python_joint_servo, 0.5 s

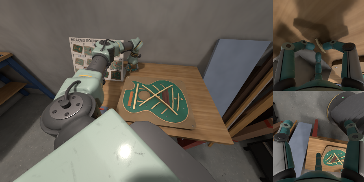R joints 123 66 -99 132 -107 119 95, 332 -299 220, 0 0 -100, -35 94 0, 142, tips 0 -82 147, 71 41 147, -71 41 147. L joints 85 53 -99 51 -129 103 -91, 525 583 13, -14 22 -97, 50 -82 -26, 25, tips 0 21 133, 18 -10 133, -18 -10 133. Torso joints 358. Base. Head 45 50. Camera 80 55 529, 45 46 -77, 71 -71 0
right.servo_j([2.141, 1.159, -1.731, 2.299, -1.867, 2.079, 1.657])
right.gripper.move(0.142)
right.move_thumb(0.000, -0.082, 0.147)
right.move_index(0.071, 0.041, 0.147)
right.move_middle(-0.071, 0.041, 0.147)
left.servo_j([1.492, 0.927, -1.735, 0.898, -2.256, 1.806, -1.590])
left.gripper.move(0.025)
left.move_thumb(0.000, 0.021, 0.133)
left.move_index(0.018, -0.010, 0.133)
left.move_middle(-0.018, -0.010, 0.133)
torso.move(0.358)
base.move(0.000, 0.000, 0.000)
head.move(0.785, 0.870)

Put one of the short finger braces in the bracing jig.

left.servo_j([1.477, 0.921, -1.730, 0.885, -2.250, 1.790, -1.588])
left.move_middle(-0.018, -0.011, 0.133)
